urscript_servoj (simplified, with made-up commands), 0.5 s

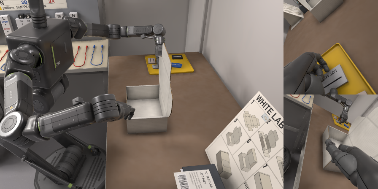R joints 61 60 -36 80 115 -99 -60, 447 -339 121, -10 15 -98, 11 98 14, 0, tips 65 95 80, 23 80 105, 5 84 111, -13 78 106, -32 69 91. L joints 57 55 -43 71 101 -83 -68, 513 359 5, 0 -1 -100, -26 97 -1, 25, tips 16 -19 107, 17 -74 108, 7 -43 74, -10 -40 66, -21 -39 60. Torso joints 276. Base. Camera 684 -1005 720, -17 81 -56, 98 19 -1
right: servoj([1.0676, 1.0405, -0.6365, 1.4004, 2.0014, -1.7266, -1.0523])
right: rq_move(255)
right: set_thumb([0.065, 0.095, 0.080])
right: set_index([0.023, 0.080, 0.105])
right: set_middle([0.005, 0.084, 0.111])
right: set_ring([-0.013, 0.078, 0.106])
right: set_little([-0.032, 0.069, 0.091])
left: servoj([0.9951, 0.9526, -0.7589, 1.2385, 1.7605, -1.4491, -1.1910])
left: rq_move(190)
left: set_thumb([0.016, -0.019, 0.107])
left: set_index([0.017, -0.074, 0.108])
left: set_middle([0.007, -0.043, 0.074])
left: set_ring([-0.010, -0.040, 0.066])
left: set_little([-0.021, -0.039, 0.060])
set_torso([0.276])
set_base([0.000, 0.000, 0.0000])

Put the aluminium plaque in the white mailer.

right: servoj([1.0689, 1.0389, -0.6372, 1.3984, 2.0003, -1.7274, -1.0524])
right: set_thumb([0.064, 0.095, 0.080])
right: set_index([0.023, 0.081, 0.105])
right: set_ring([-0.014, 0.079, 0.106])
right: set_little([-0.031, 0.069, 0.091])
left: servoj([0.9896, 0.9480, -0.7602, 1.2305, 1.7576, -1.4446, -1.1989])
left: rq_move(228)
left: set_thumb([0.016, -0.022, 0.106])
left: set_index([0.017, -0.071, 0.106])
left: set_middle([0.007, -0.043, 0.069])
left: set_ring([-0.010, -0.040, 0.061])
left: set_little([-0.020, -0.039, 0.056])
set_base([0.000, 0.000, -0.0003])
